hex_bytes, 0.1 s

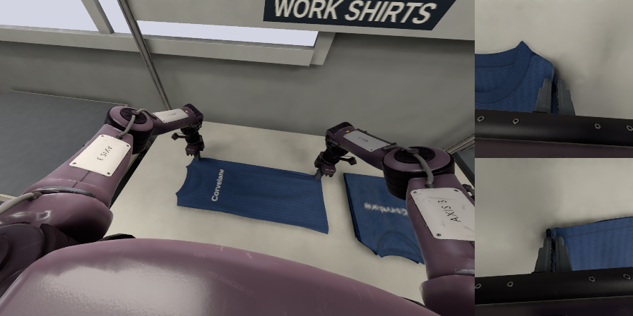R 400 696 390, -2 100 -9, -18 -10 -98, 4. L -213 696 501, -2 100 -9, 19 10 98, 6. Base. Head 11 54. Camera 721, 0 81 58, 100 0 0

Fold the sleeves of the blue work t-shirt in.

8047EB80C800800800FC97FD80A8027E5804801EF7800800800800800
